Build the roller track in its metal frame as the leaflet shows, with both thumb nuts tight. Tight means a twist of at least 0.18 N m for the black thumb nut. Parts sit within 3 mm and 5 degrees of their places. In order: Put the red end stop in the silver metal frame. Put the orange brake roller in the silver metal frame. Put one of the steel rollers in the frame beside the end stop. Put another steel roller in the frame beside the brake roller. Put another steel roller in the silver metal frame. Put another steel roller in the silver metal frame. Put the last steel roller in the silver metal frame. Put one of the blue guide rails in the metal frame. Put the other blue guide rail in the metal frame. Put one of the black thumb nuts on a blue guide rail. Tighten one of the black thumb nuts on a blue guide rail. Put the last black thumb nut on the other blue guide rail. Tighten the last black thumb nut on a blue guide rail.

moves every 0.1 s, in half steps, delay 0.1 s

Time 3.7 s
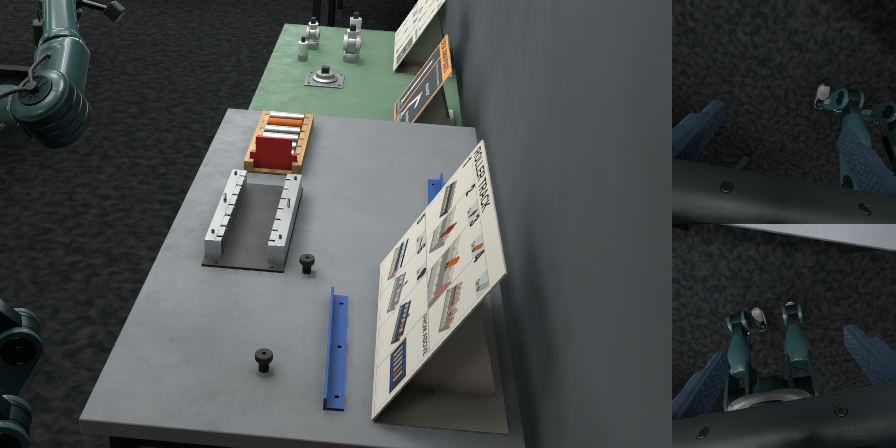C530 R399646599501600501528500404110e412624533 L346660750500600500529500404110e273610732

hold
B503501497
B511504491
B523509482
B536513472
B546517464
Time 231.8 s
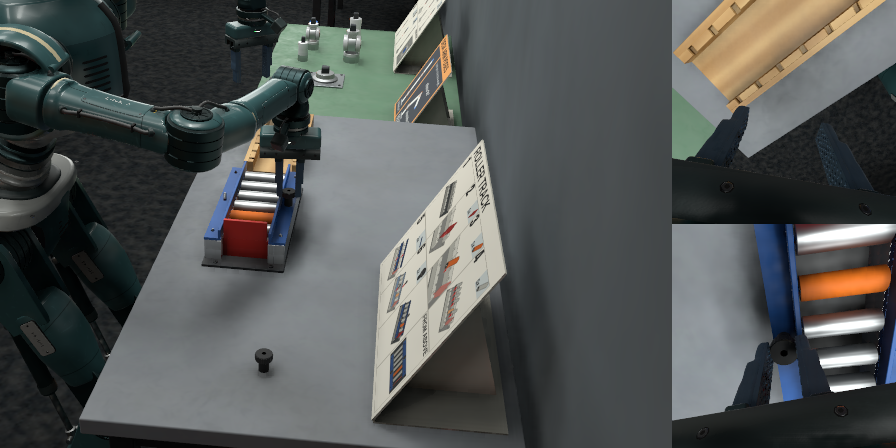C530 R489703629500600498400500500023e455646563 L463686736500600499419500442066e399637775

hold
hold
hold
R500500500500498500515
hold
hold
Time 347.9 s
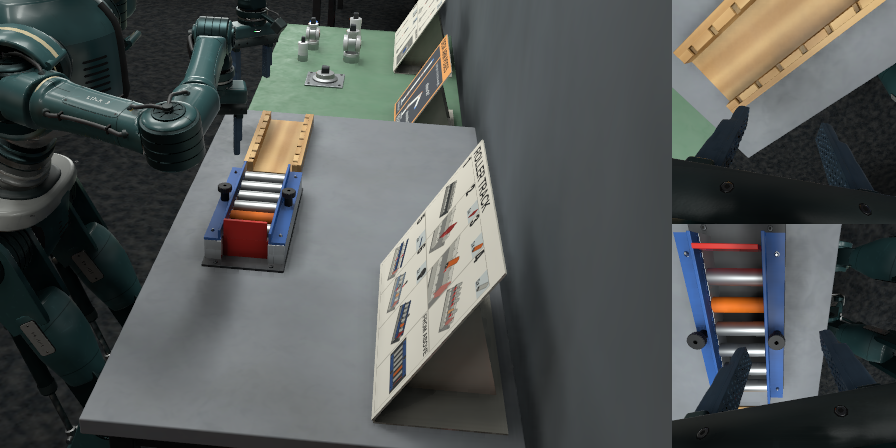C530 R455679621500600500402500478072e449637546 L463686736501600499419500442066e399637775

R494488486500466500504
R494488486500466500500
R494486483500468500505e490480487
R494484483499468499500
R496486484499468499505
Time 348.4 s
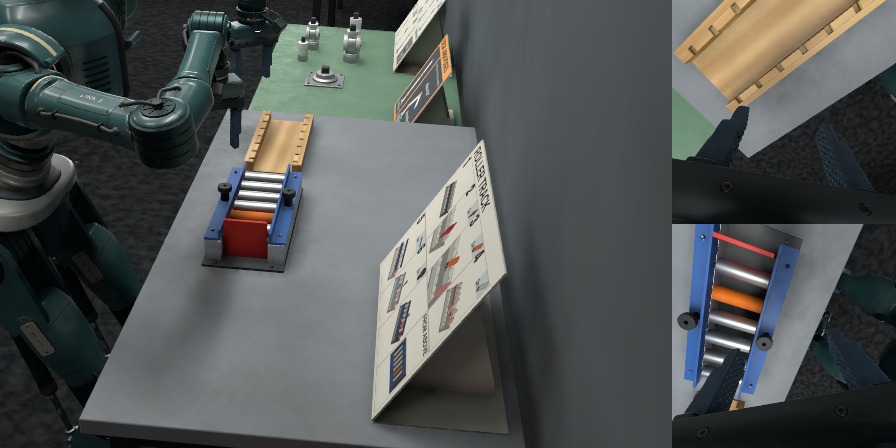C530 R454675616500600500413500450081e446633542 L463686736500600499419500442066e399636775

R494488486499466501500
R496486484499466501505e490484487
R496486484500468500500
R496486484500468500505
R496486484500466500500
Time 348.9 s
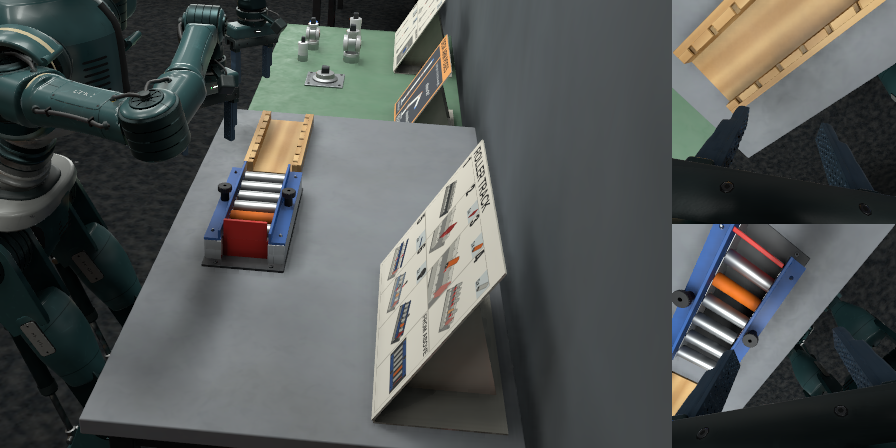C530 R452671612501600500432500427096e444631539 L463686736501600499419500442066e399637775

R494486483500466500504e487484484
R493486484500468500500
R496486484500468500505
R496486484500468500500e486484486
R496486484500466500505e483472486
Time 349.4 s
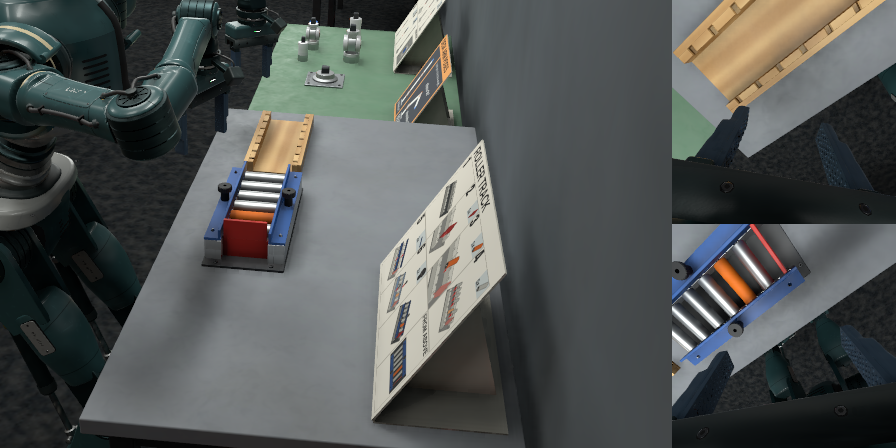C530 R451668608501600500457500410105e441628535 L463686736500600499419500442066e399636775

R494484486500466500500
R494486486500468500500
R496488487500472500500
R497490489500476500500
R497492491500482500500
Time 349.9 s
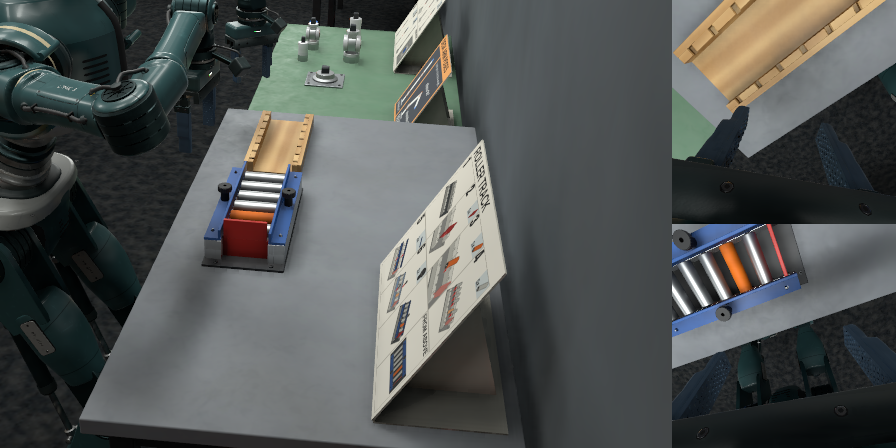C530 R450664604501600500486501401110e438626532 L463686736500600499419500442066e399636775

R499496493500488500500
R499498496500494500500
hold
hold
hold
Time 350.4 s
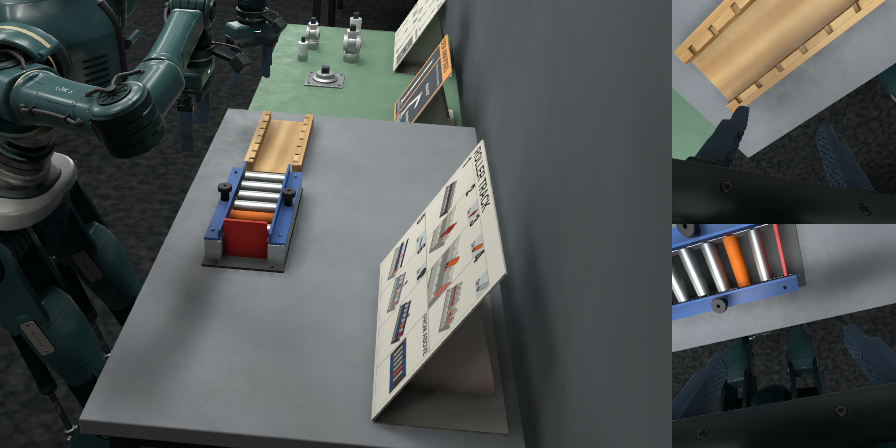C530 R450663603501600501492501400110e437626531 L463686736500600499419500442066e399636775

hold
hold
hold
hold
hold
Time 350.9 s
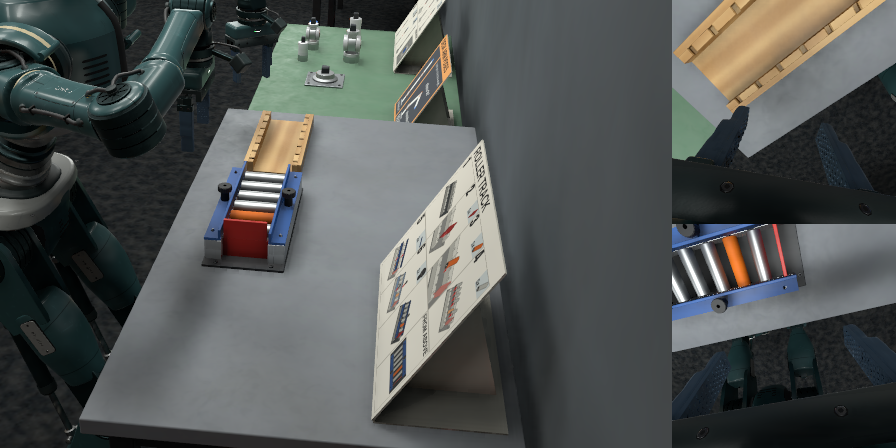C530 R450663603501600500492501400110e437626531 L463686736500600499419500442066e399636775

hold
hold
hold
hold
hold
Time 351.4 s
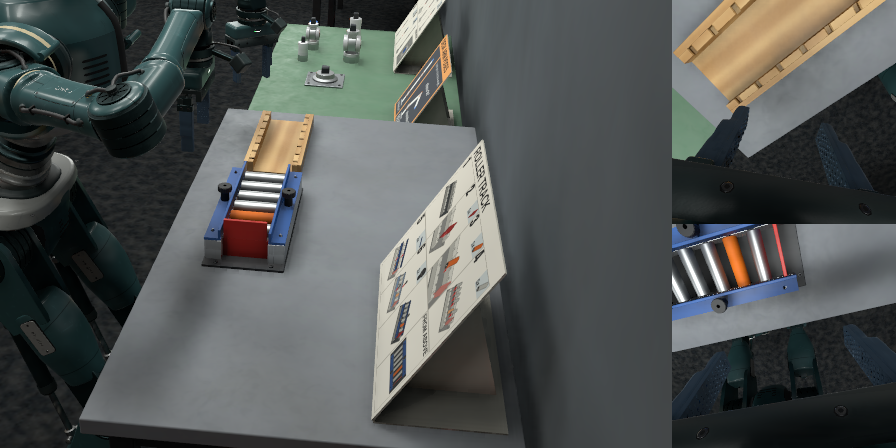C530 R450663603501600500492501400110e437626531 L463686736500600499419500442066e399636775

done
